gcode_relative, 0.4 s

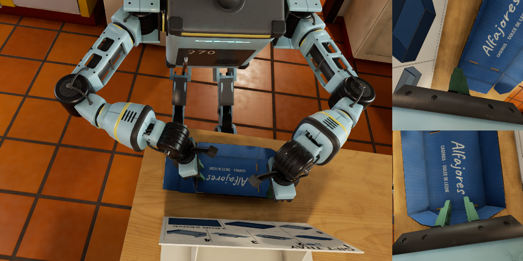R 505 -71 17, 0 42 -91, 100 0 0, 30. L 602 125 60, 0 1 -100, -100 -1 0, 0. Base. Camera 982 -192 942, -56 11 -82, 6 99 9

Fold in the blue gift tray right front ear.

T1 G91 G1 X0.0 Y-0.1 Z5.9
T2 G91 G1 X4.8 Y3.0 Z0.7 A0.0 B-0.6 C-1.5 S0.2
